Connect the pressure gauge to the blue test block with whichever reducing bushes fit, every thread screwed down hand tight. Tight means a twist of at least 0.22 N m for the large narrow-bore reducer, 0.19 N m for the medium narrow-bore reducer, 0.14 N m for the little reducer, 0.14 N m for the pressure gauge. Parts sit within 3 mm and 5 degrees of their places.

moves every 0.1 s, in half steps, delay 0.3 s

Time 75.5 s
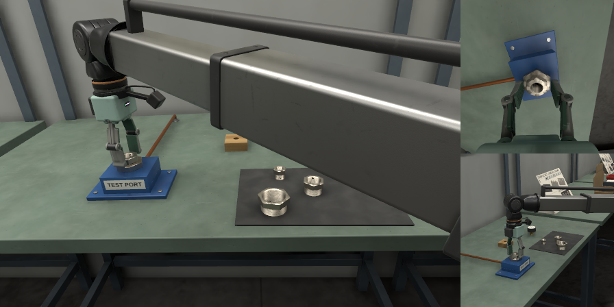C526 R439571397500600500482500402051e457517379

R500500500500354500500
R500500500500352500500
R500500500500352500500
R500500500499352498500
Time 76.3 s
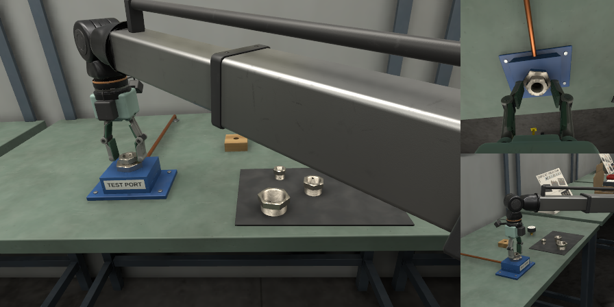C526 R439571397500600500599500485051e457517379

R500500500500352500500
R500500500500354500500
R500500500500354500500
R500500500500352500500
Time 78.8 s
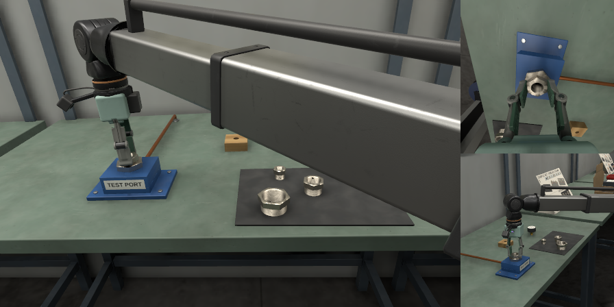C526 R439571397500600500498500600036e457517379

R499502498500642500500
R499502498500642500500
R500502500500644500500
R500502500500644500500
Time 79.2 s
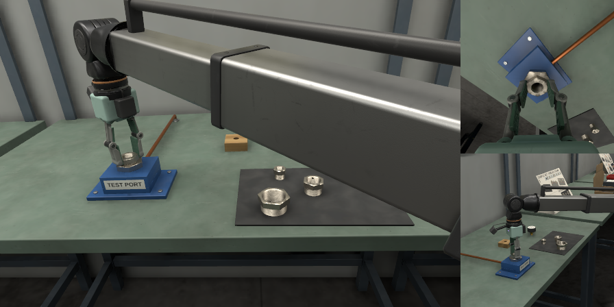C526 R439571397500600500575500566036e457517379

R500502500500644500500
R499502498500642500500
R499502498500642500500
R499502498500644500500
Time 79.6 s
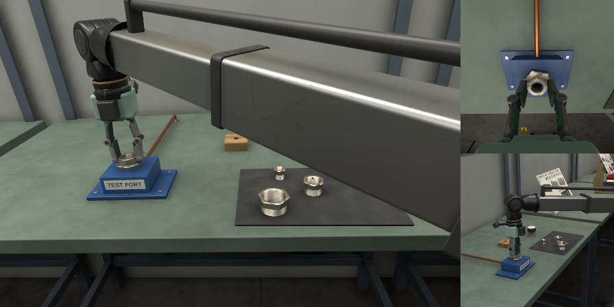C526 R439571397500600500599500486036e457517379

R499502498500644500500
R499502498500638500500
R499502498500612500500
R499502498500582500500
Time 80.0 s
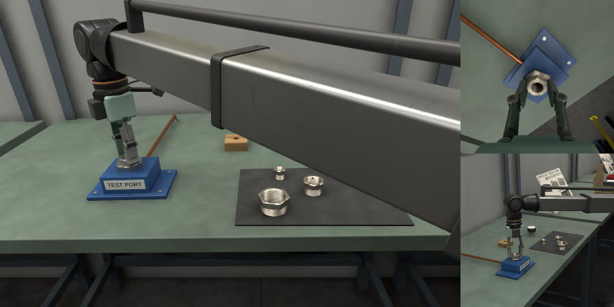C526 R439571397500600500554500416036e457517379

R500502500500566500500
R500502500500562500500
R500502500500546500500
hold
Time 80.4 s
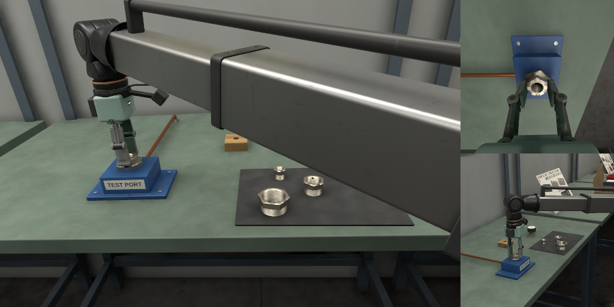C526 R439571397500600500493500400036e457517379

R497502499500510500500
hold
hold
R500502500500506500516
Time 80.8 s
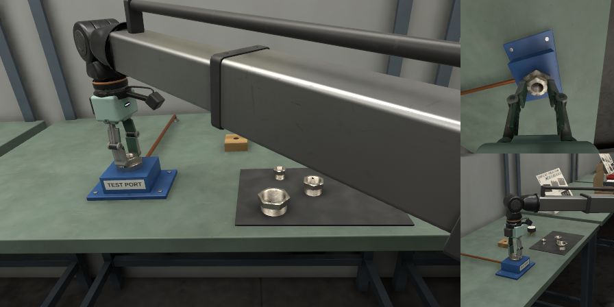C526 R439571397500600500471500404037e457517379

hold
hold
hold
hold
R500498500
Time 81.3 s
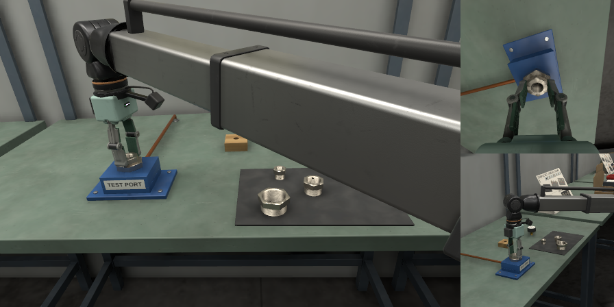C526 R439571397500600500470500405042e457517379

hold
hold
hold
R510470500500490500500
R524444500500476500490
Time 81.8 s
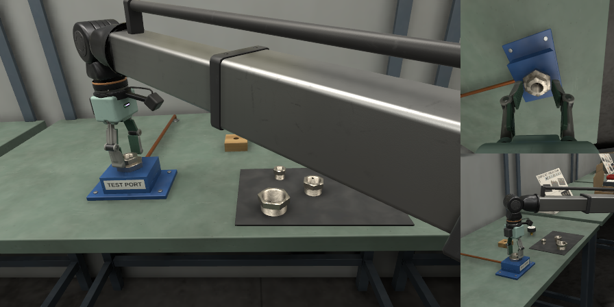C526 R439571397500600500469500405053e457517379

R555442499500448500500
R581466498500424500500
R598492499500408500500
R604504500500402500500
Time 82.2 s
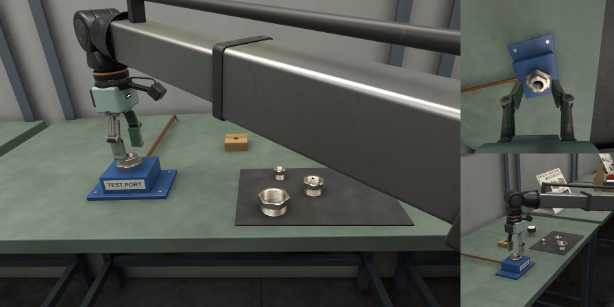C526 R442565397500600500477500403047e458513379

R604510500500400500500
R604512500500398500500
R604512500500398500500
R604512500499400498500
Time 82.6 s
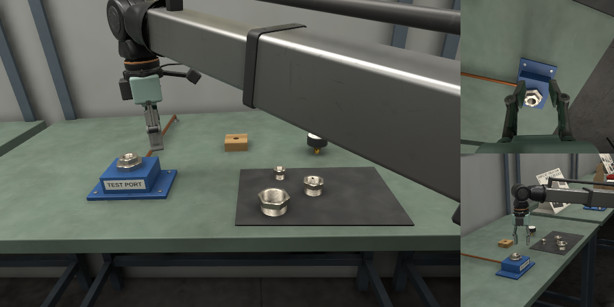C526 R458563396500600500530500405043e472510378

R603512498499400498500
R603512498499400498500
R603512498500398500500
R604512500502400499500
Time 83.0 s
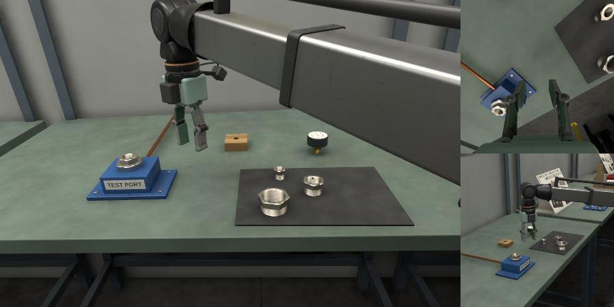C526 R476565396500600500580500439043e490512376

R604512500502400499500
R604512500502400499500
R603514498499398498500
R598518499499400498500
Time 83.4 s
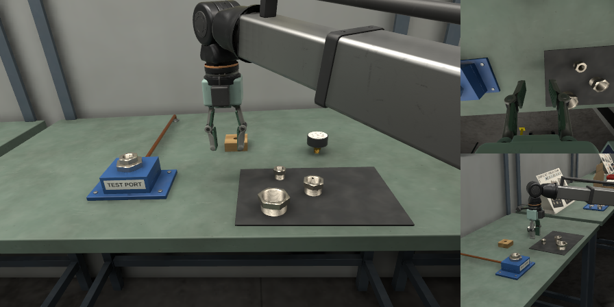C526 R495567396500600500600500496043e506514375

R585520498499410498500
R569522499500424500500
R543516500500450500500
hold
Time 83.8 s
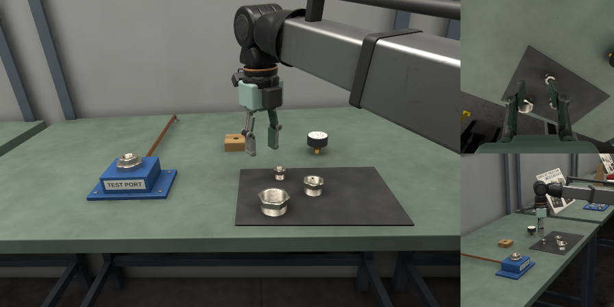C526 R512570395500600500584500554043e522516374

hold
hold
hold
hold
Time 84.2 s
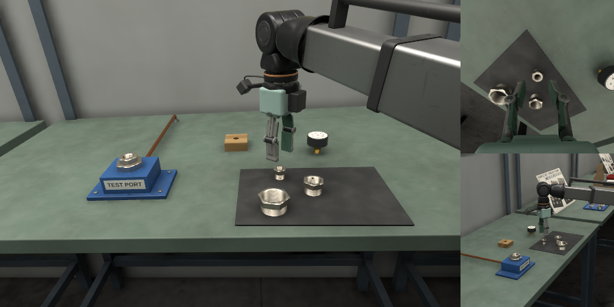C526 R520572395500600500566500575043e531519373

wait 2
R500522500500508500500
R498544501500514500500
R498558501
R498556501500508500500
R500536500
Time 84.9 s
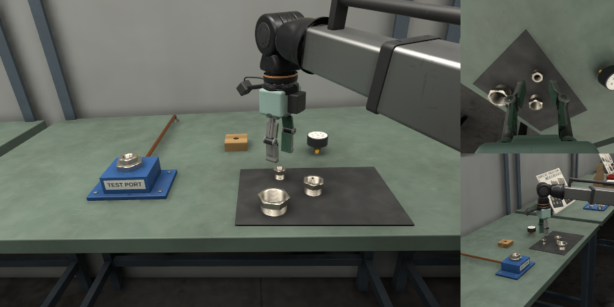C526 R520574395500600500568500574043e530520373

hold
hold
R500500500500500500460
R500500500500500500460
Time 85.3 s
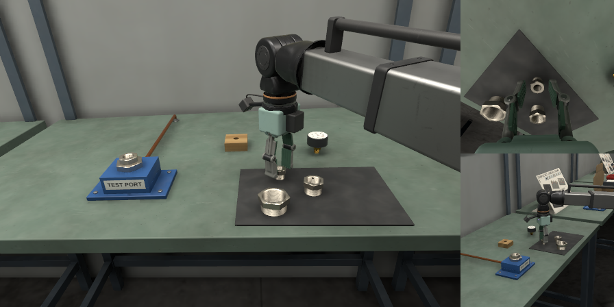C526 R519583395500600500571500570043e530528373

R500500500500500500460
hold
hold
hold
